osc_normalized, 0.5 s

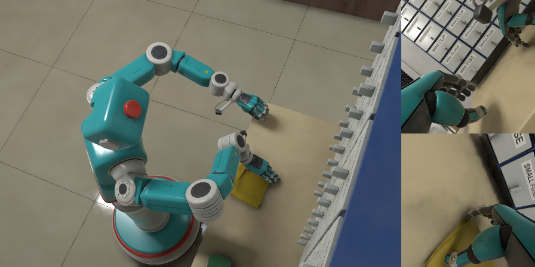R 417 -194 12, -7 -8 -99, 76 -65 0, 63, tips 7 1 82, 14 58 83, 3 92 76, -10 88 72, -23 78 60. L 487 -49 44, 37 -59 -72, -38 61 -69, 22, tips 10 -15 83, 14 -47 83, 3 -47 82, -8 -47 80, -19 -48 72. Camera 230 -578 1268, 5 41 -91, 92 -37 -12

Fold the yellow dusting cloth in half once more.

[0.002, -0.002, 0.094, 0.000, 0.000, 0.000, -0.98, 0.000, 0.000, 0.000, 0.000, 0.000, 0.000, 0.000, 0.000, 0.000, 0.000, 0.000, 0.000, 0.000, 0.000, 0.000, 0.000, 0.000, 0.000, 0.000, 0.000, 0.000, 0.30, 0.000, 0.000, 0.000, 0.000, 0.000, 0.000, 0.000, 0.000, 0.000, 0.000, 0.000, 0.000, 0.000, 0.000, 0.000]
